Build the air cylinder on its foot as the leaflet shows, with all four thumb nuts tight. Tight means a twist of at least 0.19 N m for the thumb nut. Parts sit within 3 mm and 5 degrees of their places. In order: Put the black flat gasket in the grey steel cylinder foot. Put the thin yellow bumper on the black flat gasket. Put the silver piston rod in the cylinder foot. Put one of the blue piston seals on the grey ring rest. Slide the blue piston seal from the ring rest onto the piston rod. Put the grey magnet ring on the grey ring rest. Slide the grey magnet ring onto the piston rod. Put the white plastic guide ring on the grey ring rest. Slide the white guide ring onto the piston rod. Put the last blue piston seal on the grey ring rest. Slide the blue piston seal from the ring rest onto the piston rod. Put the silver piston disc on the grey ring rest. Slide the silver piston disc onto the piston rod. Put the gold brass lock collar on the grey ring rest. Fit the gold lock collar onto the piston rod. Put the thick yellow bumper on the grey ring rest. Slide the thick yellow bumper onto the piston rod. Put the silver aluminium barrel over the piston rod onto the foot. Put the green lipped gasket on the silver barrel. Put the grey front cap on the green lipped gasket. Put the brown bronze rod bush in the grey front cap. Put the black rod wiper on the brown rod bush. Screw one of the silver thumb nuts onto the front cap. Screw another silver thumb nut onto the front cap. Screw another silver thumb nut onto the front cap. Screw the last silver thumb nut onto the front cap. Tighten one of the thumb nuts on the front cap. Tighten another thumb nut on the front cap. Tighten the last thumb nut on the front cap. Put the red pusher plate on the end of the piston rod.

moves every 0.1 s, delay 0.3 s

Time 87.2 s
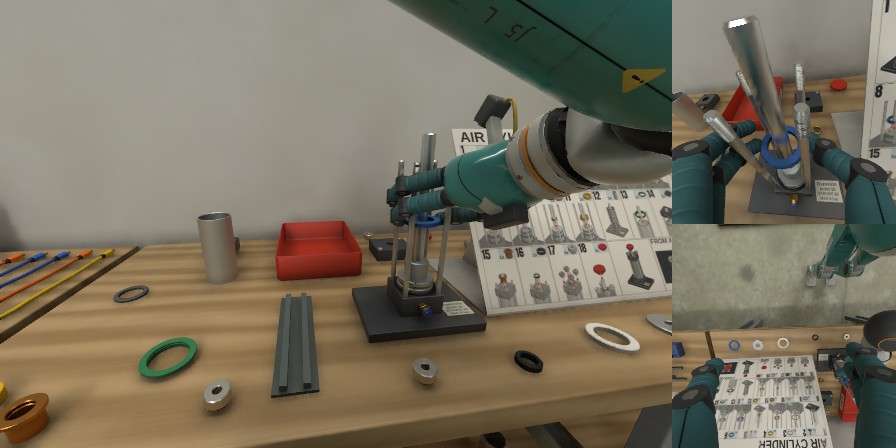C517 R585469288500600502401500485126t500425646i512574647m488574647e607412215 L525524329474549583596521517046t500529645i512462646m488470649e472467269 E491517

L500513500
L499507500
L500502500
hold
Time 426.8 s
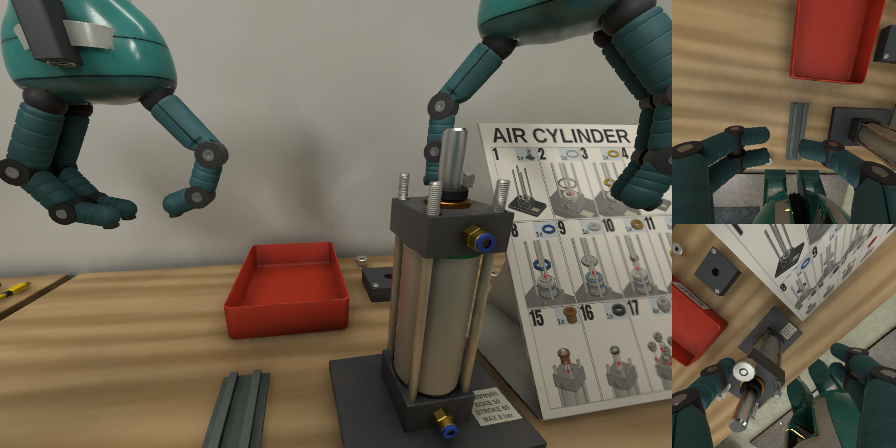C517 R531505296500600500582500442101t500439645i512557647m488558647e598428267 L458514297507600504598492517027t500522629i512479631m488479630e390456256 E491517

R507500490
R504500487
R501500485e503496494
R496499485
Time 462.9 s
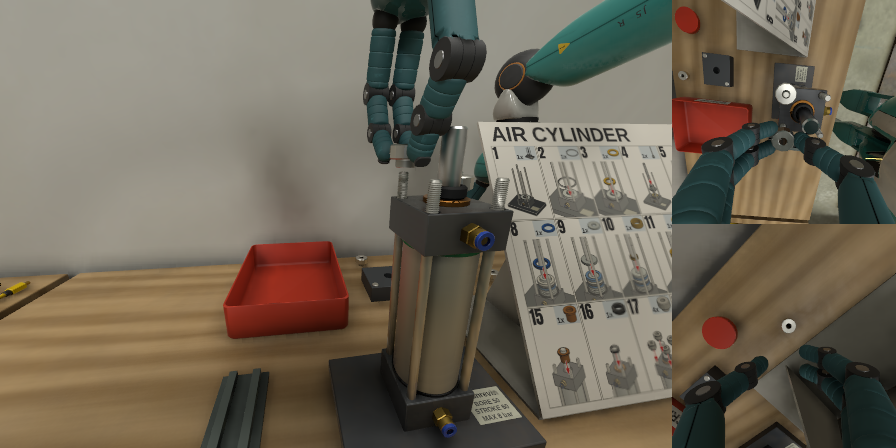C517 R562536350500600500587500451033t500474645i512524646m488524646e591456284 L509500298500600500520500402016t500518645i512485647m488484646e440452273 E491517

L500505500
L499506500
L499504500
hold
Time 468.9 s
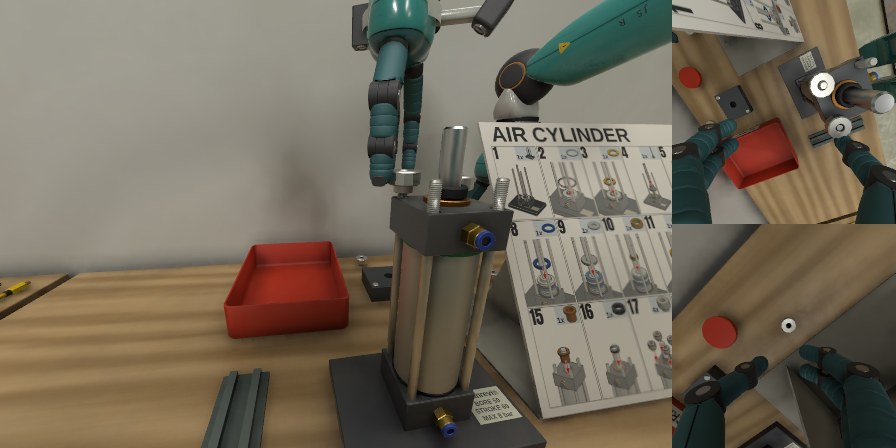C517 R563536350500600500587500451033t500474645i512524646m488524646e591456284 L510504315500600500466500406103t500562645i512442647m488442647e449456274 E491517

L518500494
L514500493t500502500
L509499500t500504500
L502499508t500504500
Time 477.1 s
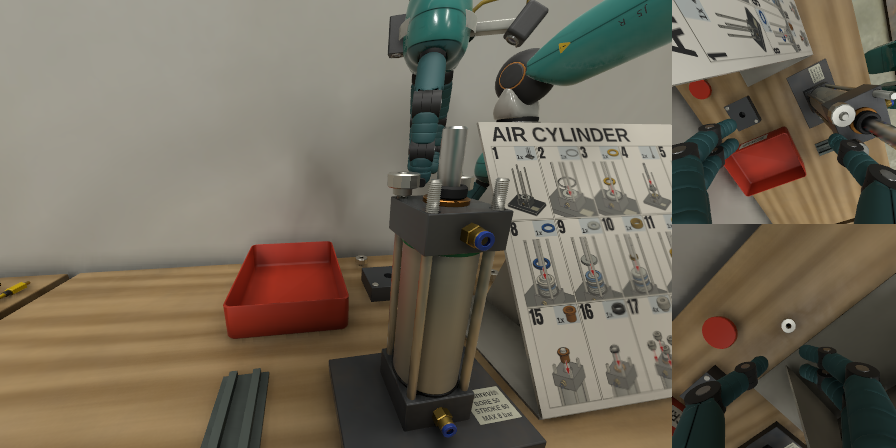C517 R563536350500600500587500451033t500474645i512524646m488524646e591456284 L516504318500600500467500406099t500558646i512442647m488442647e458456272 E491517

L497500469
L515500473
L518501488
L511501503
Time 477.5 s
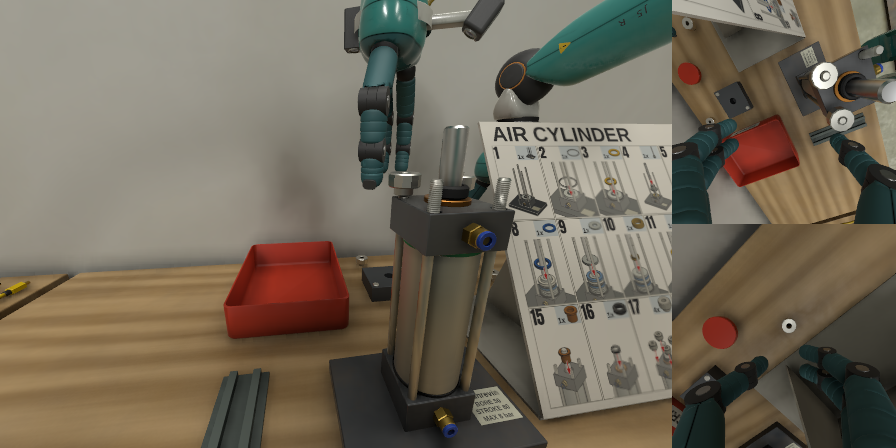C517 R563536350500600500587500451033t500474645i512524646m488524646e591456284 L508504310500600501467501406100t500559646i512442647m488442647e444456274 E491517

L500500508
L493499507
L492500509t500496501
L494500511
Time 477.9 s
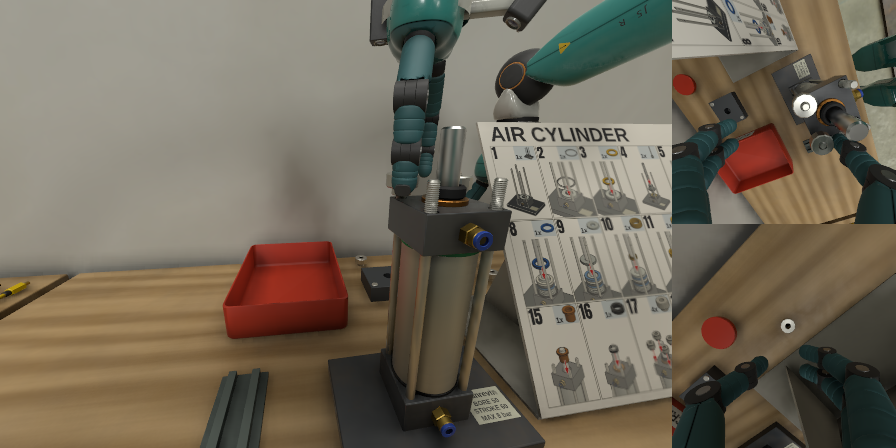C517 R563536350500600500587500451033t500474645i512524646m488524646e591456284 L513504309500600500466500406103t500562645i512442647m488442647e448456274 E491517

L497500513t500494501
L501500513t500493501
L506501512t500491501
L511501510t500491501
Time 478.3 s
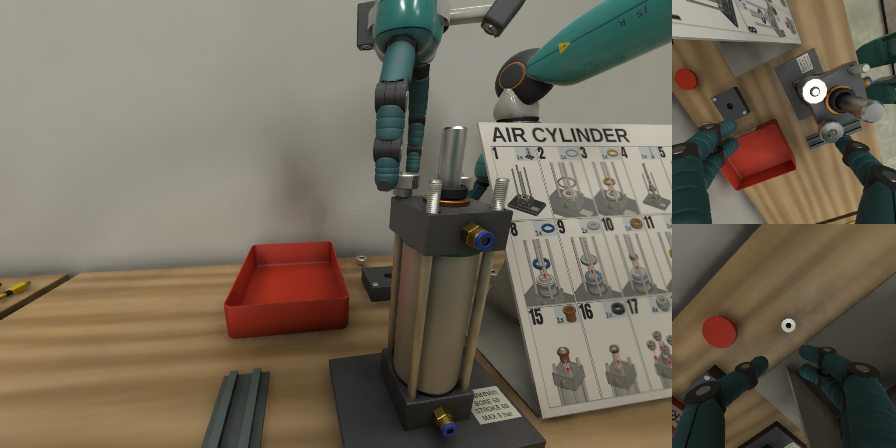C517 R563536350500600500587500451033t500474645i512524646m488524646e591456284 L510504312499600500466499406105t500564645i512442647m488442647e447456274 E491517

L516501506t500491501
L519501500
L519501494
L514500494
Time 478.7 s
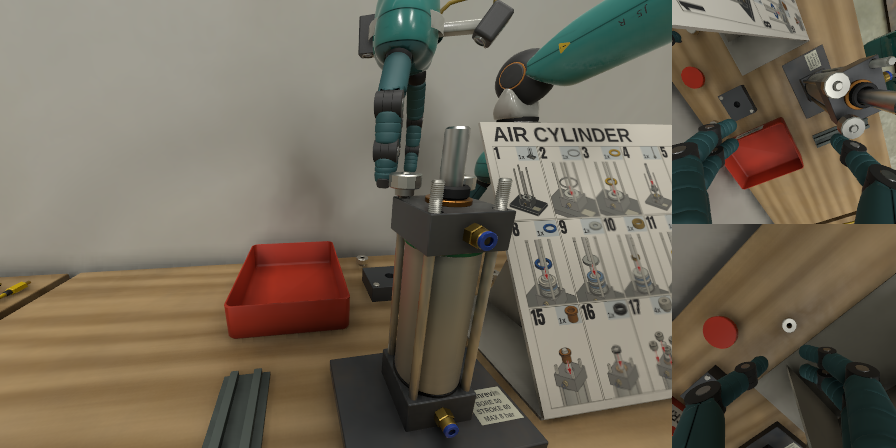C517 R563536350500600500587500451033t500474645i512524646m488524646e591456284 L512504317499600500466499406097t500556646i512442647m488442647e454456273 E491517

L508499501t500503500
L504499508t500505500
L502499507
hold
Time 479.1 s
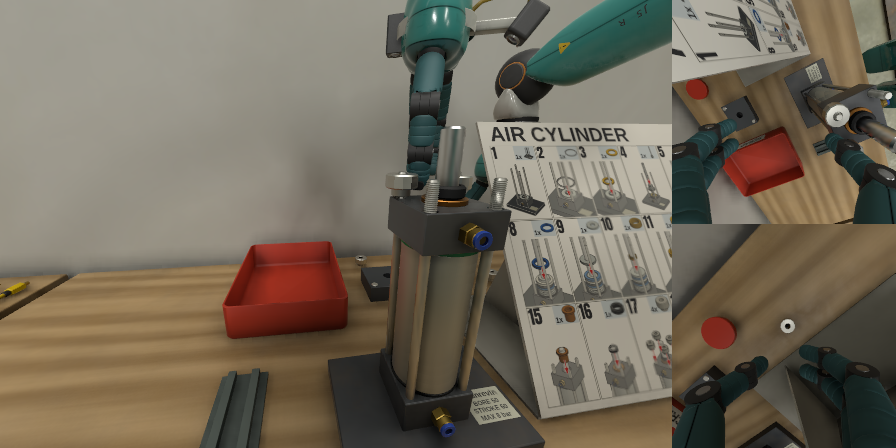C517 R563536350500600500587500451033t500474645i512524646m488524646e591456284 L518505316500600500466500406095t500554646i512442647m488442647e459456272 E491517

hold
hold
hold
hold
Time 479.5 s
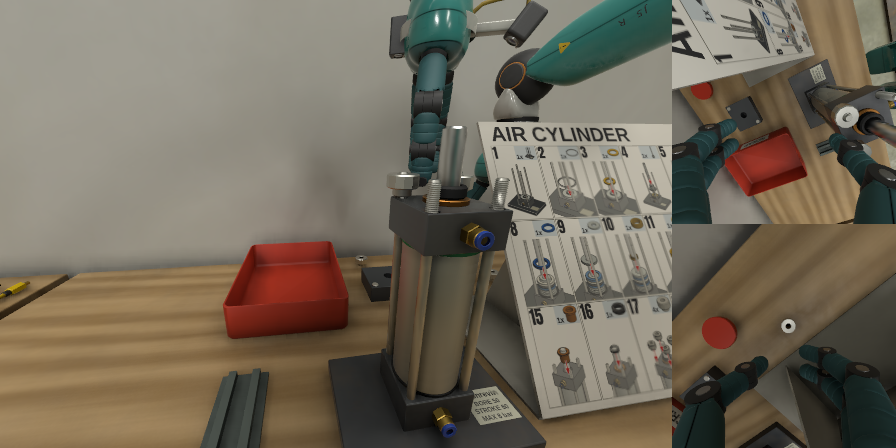C517 R563536350500600500587500451033t500474645i512524646m488524646e591456284 L519504317500600500467500406099t500558646i512442647m488442647e461456272 E491517

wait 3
L485498504
L471497505501500499500
L469499491
L478502473
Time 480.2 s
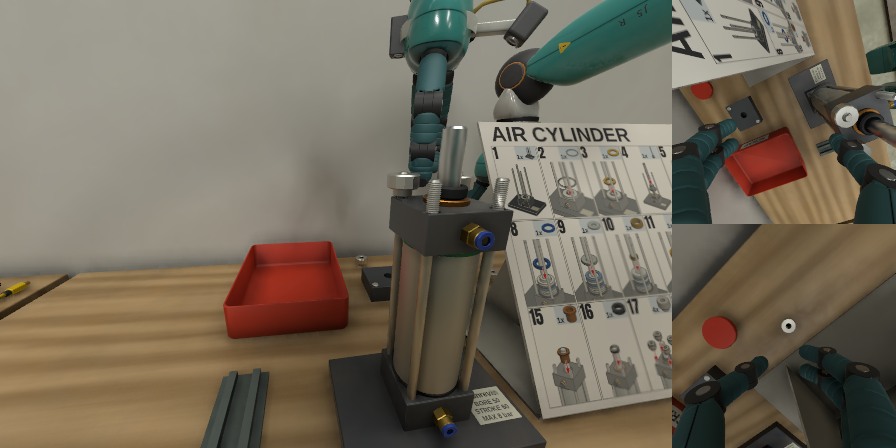C517 R563536350500600500587500451033t500474645i512524646m488524646e591456284 L518504317500600500466500406099t500558646i512442647m488442647e459456272 E491517

L498502468
L515501473
L518501488
L510501503
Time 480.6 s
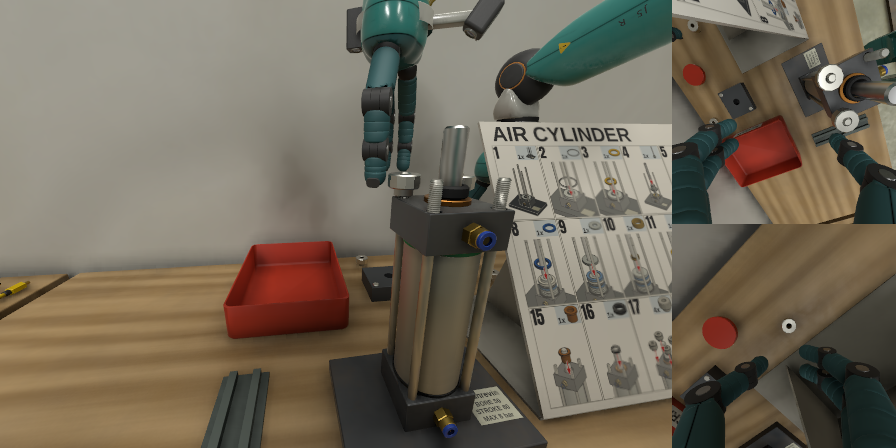C517 R563536350500600500587500451033t500474645i512524646m488524646e591456284 L507504311501600501467502406099t500558646i512442647m488442647e443456274 E491517

L500500508
L493499508
L491499509t500499500
L493500512
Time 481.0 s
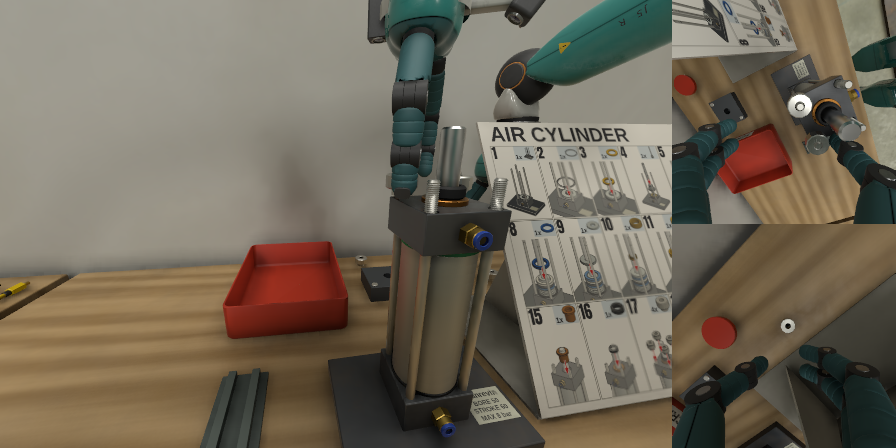C517 R563536350500600500587500451033t500474645i512524646m488524646e591456284 L513505308500600501467501406100t500559646i512442647m488442647e446456274 E491517

L497500513t500497500
L501500513t500496500
L506500512t500494501
L511500509t500493501
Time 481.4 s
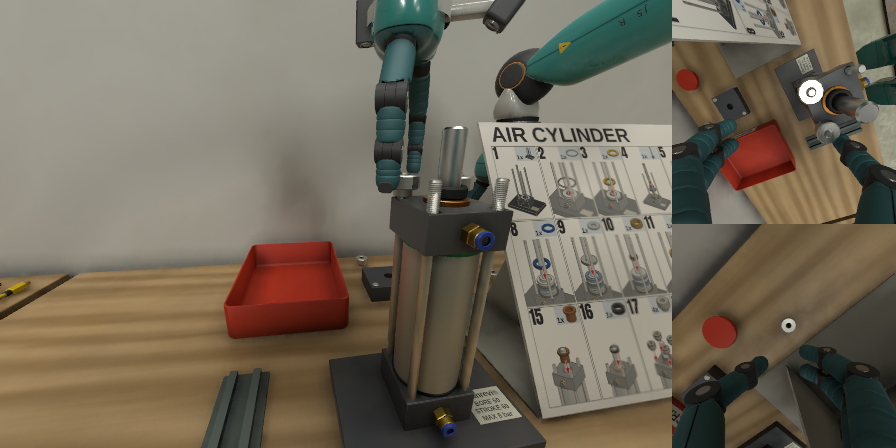C517 R563536350500600500587500451033t500474645i512524646m488524646e591456284 L510504312501600501467501406104t500563645i512442647m488442647e446456274 E491517

L515500505t500493501
L518500500t500494501
L519501493
L515501490t500501500
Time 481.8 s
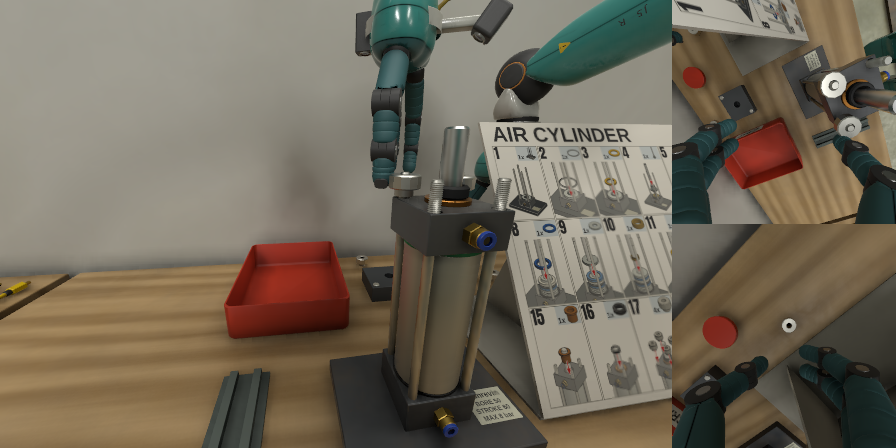C517 R563536350500600500587500451033t500474645i512524646m488524646e591456284 L511504316500600501466501406101t500560645i512442647m488442647e452456273 E491517

L509500497t500504500
L502500506500499500500t500505499
L487500511t500504499
L473500508
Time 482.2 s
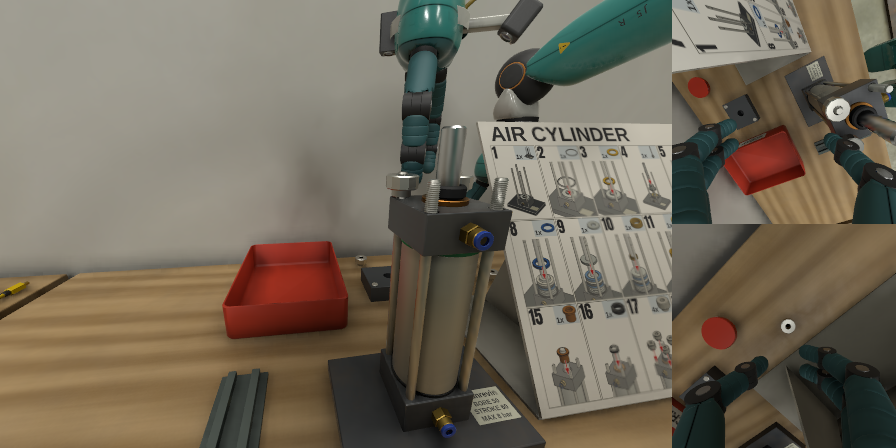C517 R563536350500600500587500451033t500474645i512524646m488524646e591456284 L517505315500600501466501406095t500554646i512442647m488442647e456456273 E491517

L469500492t500502500
L477500475
L498500469
L517500473
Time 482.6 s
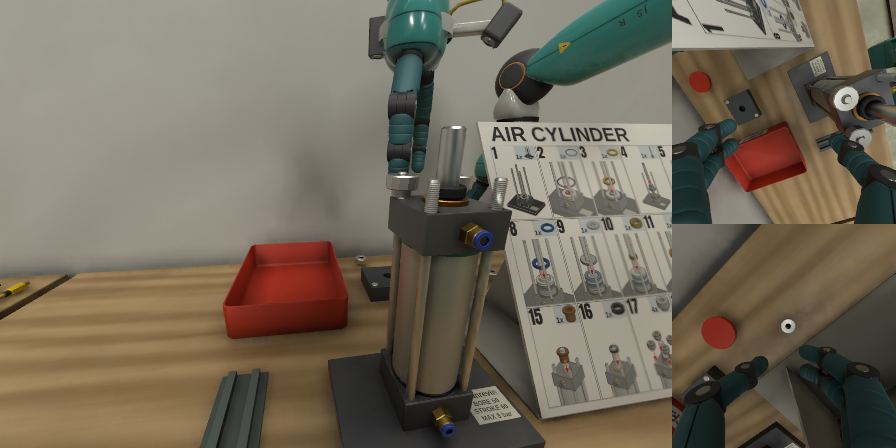C517 R563536350500600500587500451033t500474645i512524646m488524646e591456284 L510505317500600501467501406099t500558645i512442647m488442647e447456274 E491517

L520500489
L511500503
L499500508
L493500508
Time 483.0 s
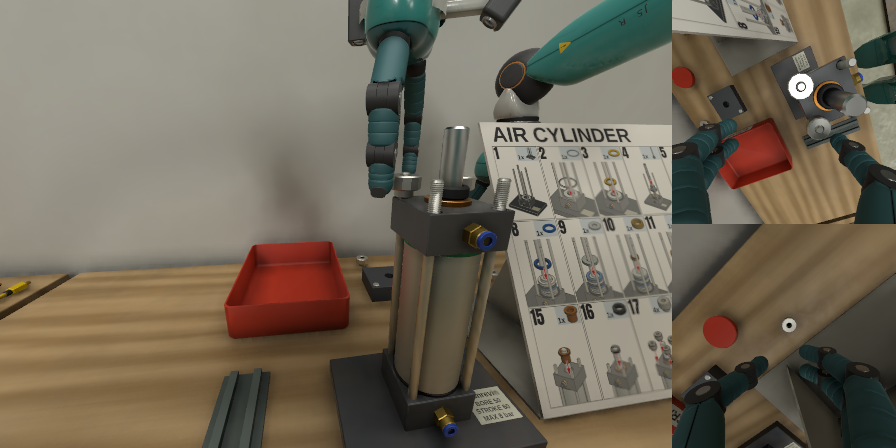C517 R563536350500600500587500451033t500474645i512524646m488524646e591456284 L511505306500600501467501406100t500559646i512442647m488442647e445456274 E491517

L492500510
L494500511t500498500
L499500512
L503501513t500497501
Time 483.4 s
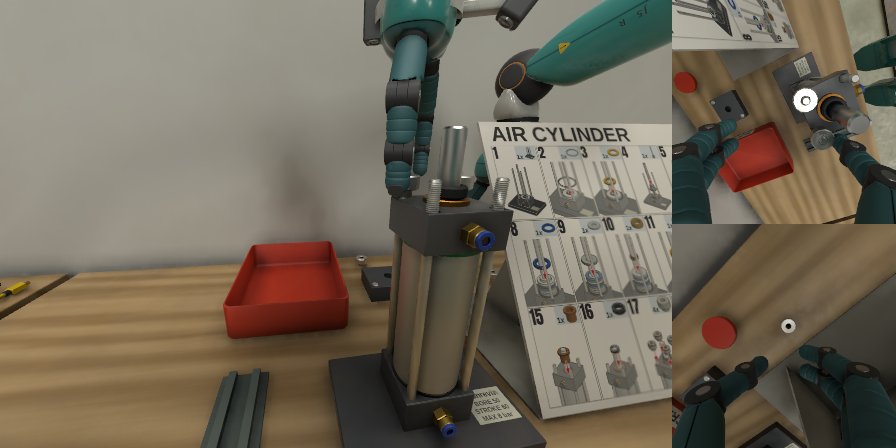C517 R563536350500600500587500451033t500474645i512524646m488524646e591456284 L511504309500600501467501406102t500561645i512442647m488442647e445456274 E491517

L507500512t500495501
L512500509t500493501
L516500504t500492501
L518499498t500494501
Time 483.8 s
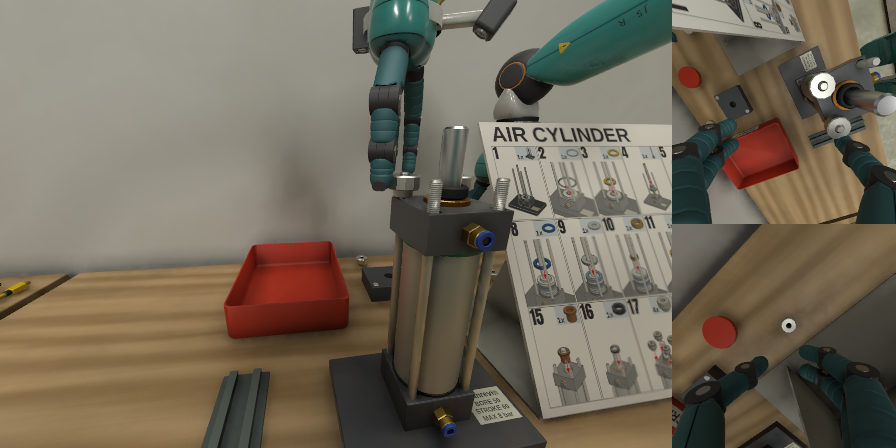C517 R563536350500600500587500451033t500474645i512524646m488524646e591456284 L510505314500600500467500406105t500564645i512442647m488442647e449456274 E491517

L519500492
L515500491
L509500498t500504500
L502501506t500505500
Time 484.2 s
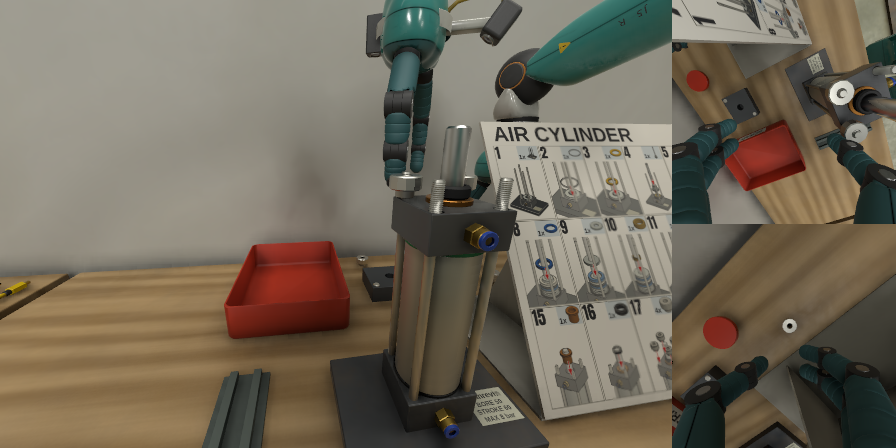C517 R563536350500600500587500451033t500474645i512524646m488524646e591456284 L515504316500600500466500406094t500553646i512442647m488442647e455456273 E491517

L487501512t500504499
L474501510
L471501493
L478501474t500501500
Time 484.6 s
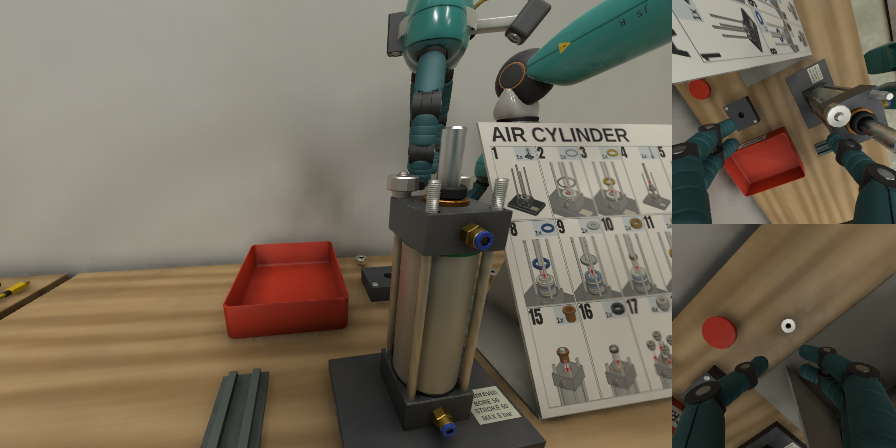C517 R563536350500600500587500451033t500474645i512524646m488524646e591456284 L517505317500600501467501406098t500557646i512442647m488442647e456456273 E491517

L497500468
L516500473
L519499489
L511499504
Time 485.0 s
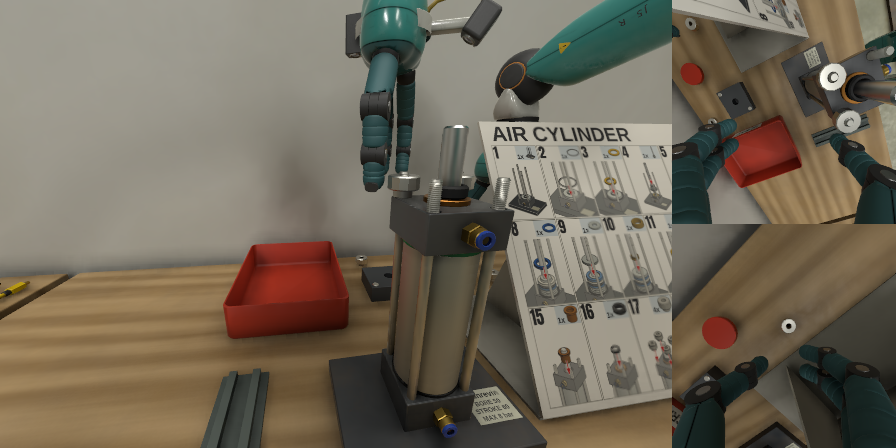C517 R563536350500600500587500451033t500474645i512524646m488524646e591456284 L507505311500600501467501406100t500559645i512442647m488442647e442456274 E491517

L500500509
L494500508
L492500509
L493500510t500496501
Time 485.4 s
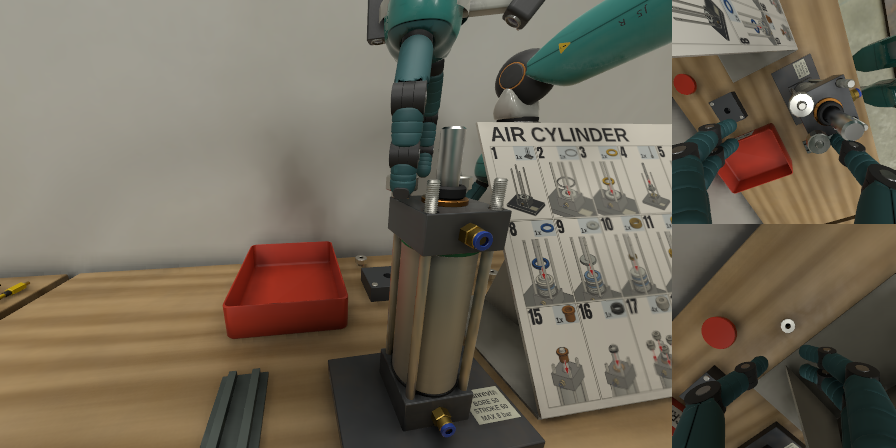C517 R563536350500600500587500451033t500474645i512524646m488524646e591456284 L513505308500600501467501406101t500561645i512442647m488442647e446456274 E491517

L497500512t500495501
L501500513t500493501
L507500512t500492501
L511500510t500491501
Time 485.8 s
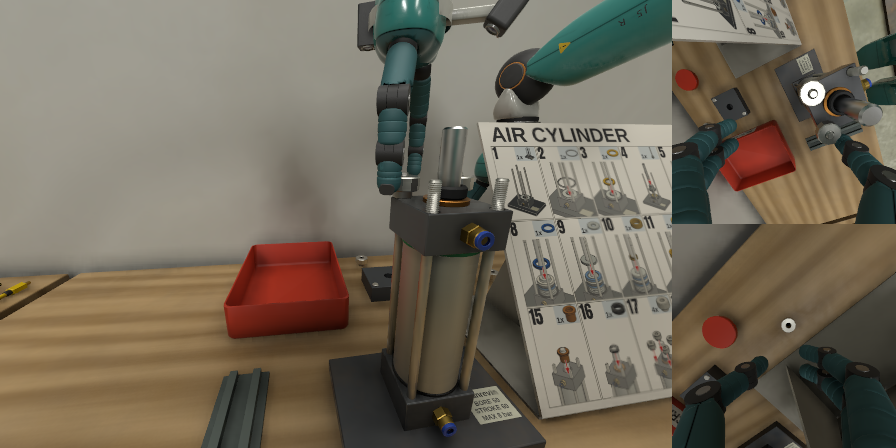C517 R563536350500600500587500451033t500474645i512524646m488524646e591456284 L510505311500600500467501406105t500564645i512442647m488442647e446456274 E491517

L516500506t500490501
L519500500
L519501493
L514500493t500501500
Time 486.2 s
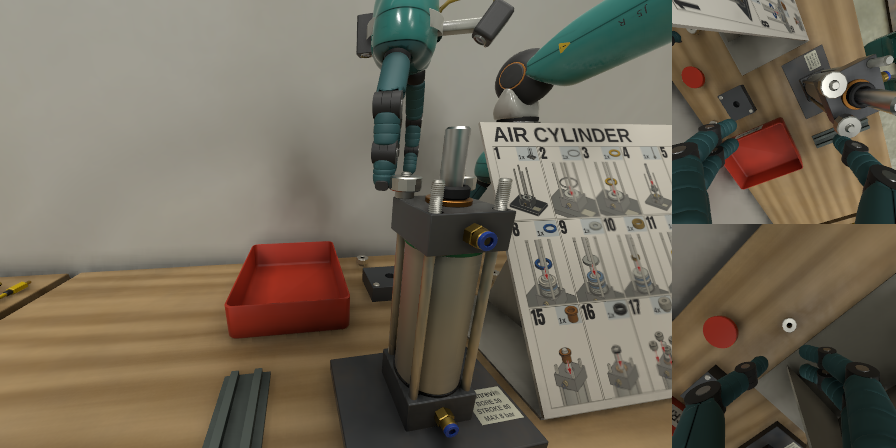C517 R563536350500600500587500451033t500474645i512524646m488524646e591456284 L511505316500600501466500406100t500559645i512442647m488442647e453456273 E491517

L509500499t500503500
L505499506t500505500
L503500506
hold
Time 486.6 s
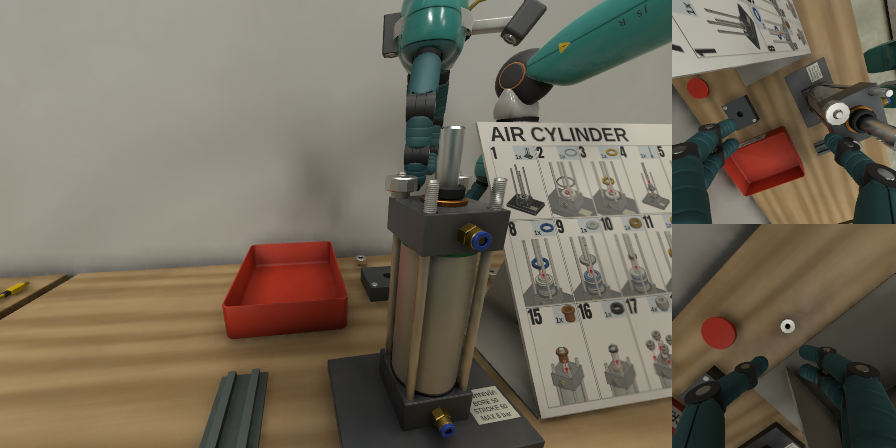C517 R563536350500600500587500451033t500474645i512524646m488524646e591456284 L518505315500600501467501406095t500554646i512442647m488442647e457456272 E491517

Lt500502500
L499499500
hold
hold
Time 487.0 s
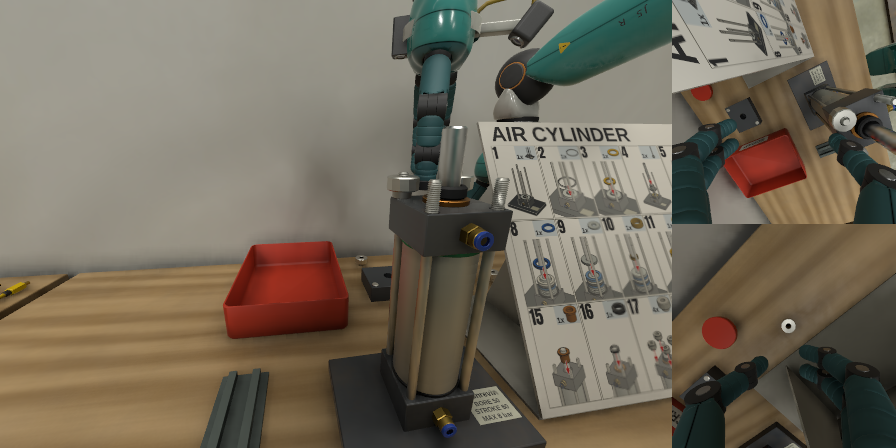C517 R563536350500600500587500451033t500474645i512524646m488524646e591456284 L519505316500600501467501406099t500558646i512442647m488442647e460456272 E491517

R500496502 L500496500t500491500i500508500m500508500
R500492504 L500491500t500488500i500512500m500511500
R499488504 L501488500i500512500m500511500
R499487504 L501487500t500494500i500512500m500511500
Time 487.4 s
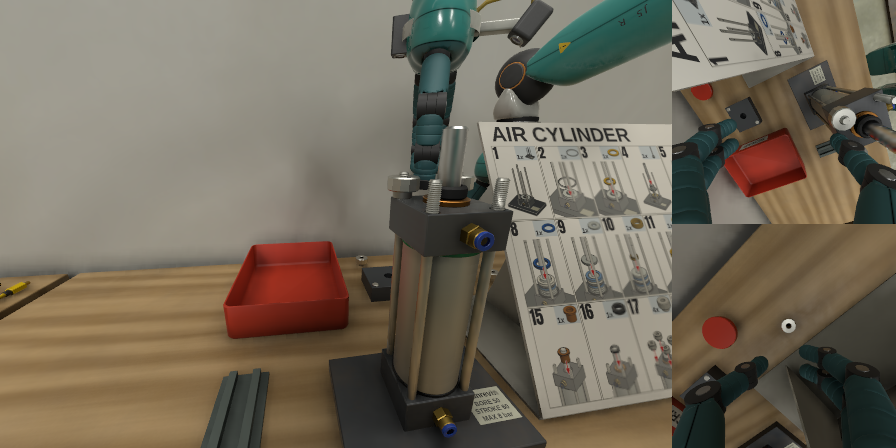C517 R563536350500600500587500451033t500474645i512524646m488524646e591455284 L519504316500600501467501406100t500559646i512442647m488443647e460456272 E491517

R498484504501499499500 L501485500t500496500i500512500m500511500
R498481503501498499500 L500483500t500496500i500512500m500512500
R497479501502496499500 L497482500500499500500t500494500i500512500m500512500
R497478501502495499500 L493481500500497500500t500492500i500512500m500512500
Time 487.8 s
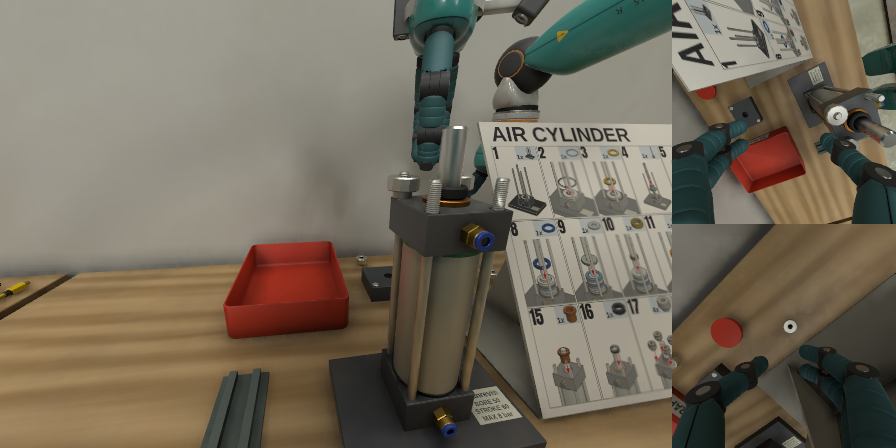C517 R562531352500600500587500451033t500474645i512524646m488524646e589454284 L519499316500600501467501406073t500547646i512457647m488456647e461452271 E491517

R495476500503493499500e499484496 L486486501500493500500t500490500i500505500m500506500
R494475500503492498500 L479491501500491500500t500489500i500505500m500506500
R493473499504491498500 L473496500500489500500t500488500i500504500m500504500
R493471499505491498500 L470498498500487500500t500494499i500507499m500507499
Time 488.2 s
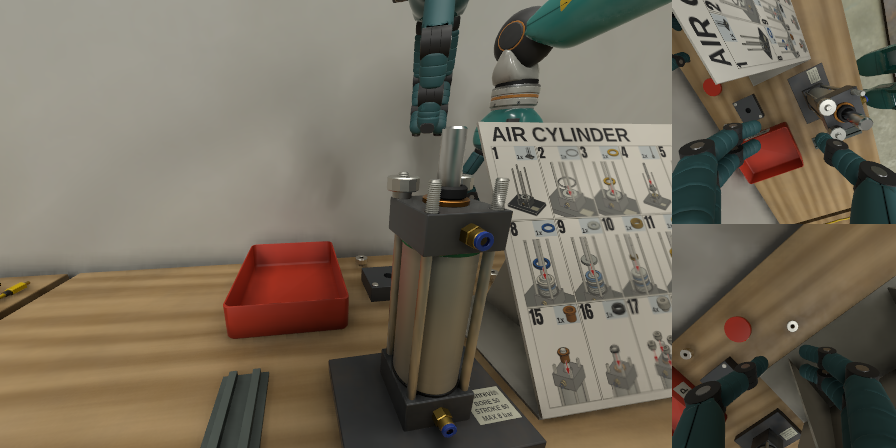C517 R561521352502600503590500457033t500474645i512524646m488524646e589448283 L517491316500600501470501405052t500540646i512471647m488470647e459448270 E491517

R492468498506490498500 L467501498499485500500t500496500i500502500m500502500
R491467497506488499500 L466502498499483500500t500493498i500505499m500505499
R491465497506487499500 L464505500500482500500t500497500i500499500m500499500
R491463496506487499500 L464505500500480500500t500499500
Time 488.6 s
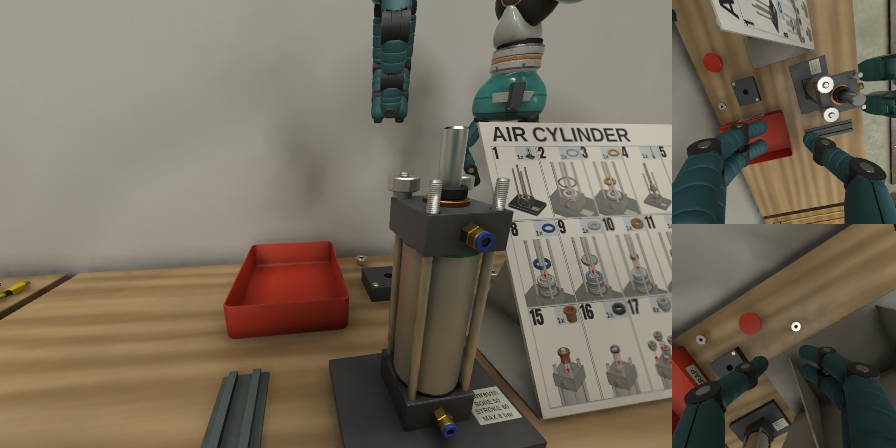C517 R558509352504599510595500470033t500474645i512524646m488524646e590441279 L505490316500600501488501401035t500528646i512476646m488476647e445448272 E491517

R490460496507486499500 L461506499499478500500
R489459496507486499500 L459507498499477500500
R490461496507487499500e502484489 L456509498500476500500
R491464498506489500500e501486490 L454510498500475500500
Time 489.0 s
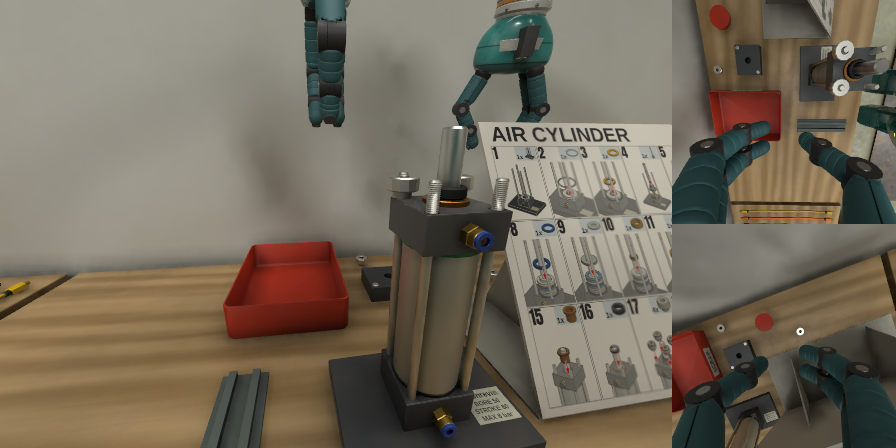C517 R554493351502598521599500489033t500474645i512524646m488524646e593435275 L490491316500600501517501401031t500525645i512476646m488476646e429449272 E491517

R492468499504491501500 L455510499500476500500
R493474500503492500500 L457512500499477500500
R494477500503494500500 L460511501499480500500
R495480499502497500500 L463509500500483501500
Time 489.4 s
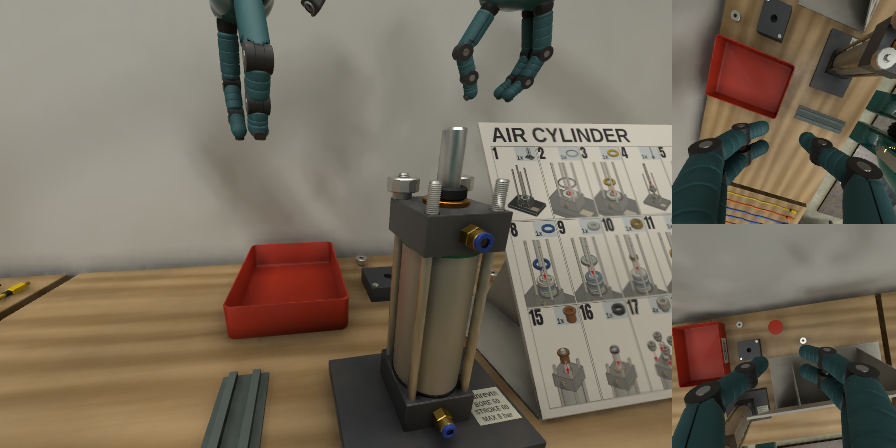C517 R550477350498595530600500507033t500474645i512524646m488524646e593429271 L470496315500600501551501414032t500525645i512476646m488476646e412452268 E491517

R496488499501498500500 L468508499500486501500
R498496500 L472507499500488500500
L477507500500490500500
L482506500500493500500
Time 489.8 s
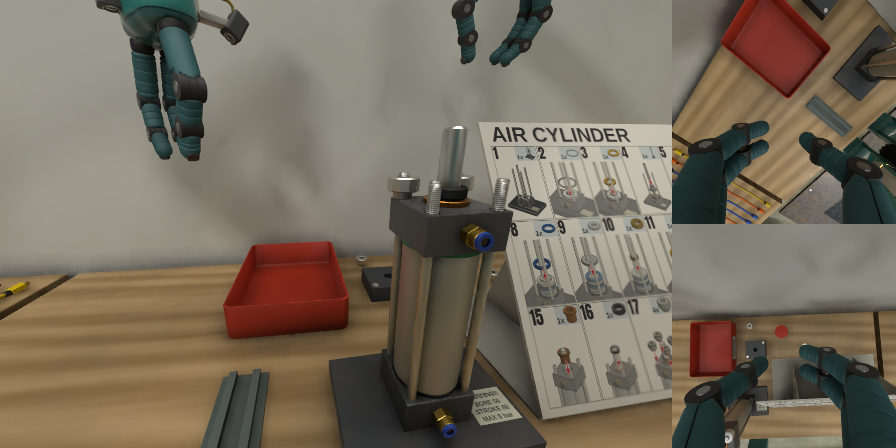C517 R547467350496594534599499515033t500474645i512524646m488524646e592427270 L453500315500600501574501432032t500525645i512476646m488476646e400454262 E491517

L489504499500496500500
hold
hold
hold
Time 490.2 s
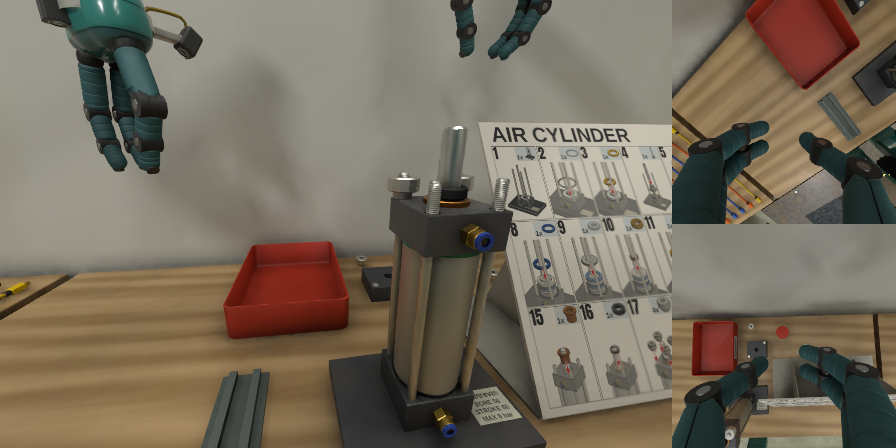C517 R547467350495594534599499516033t500474645i512524646m488524646e592427270 L444503315500600501582501443032t500525645i512476646m488476646e395455259 E491517

hold
hold
R500500501
hold
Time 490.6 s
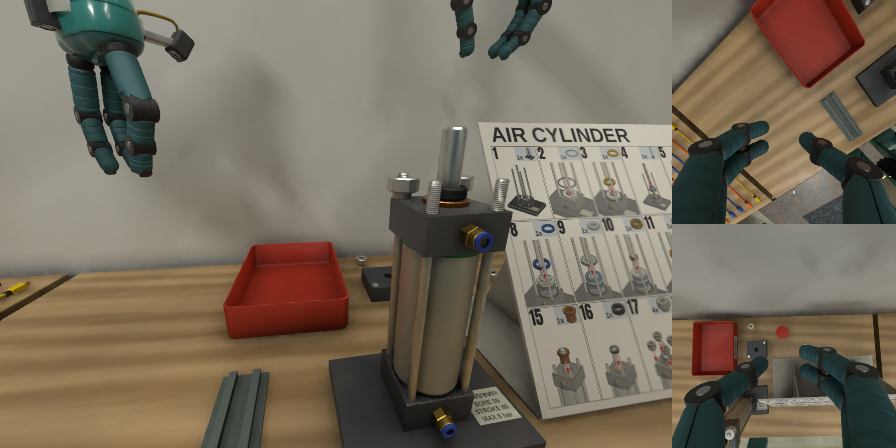C517 R547467350495594534599499515033t500474645i512524646m488524646e592427270 L444503315500600501582501443032t500525645i512476646m488476646e394455259 E491517

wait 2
B500499500
B501496500
B501491500
R501501501 B502486500
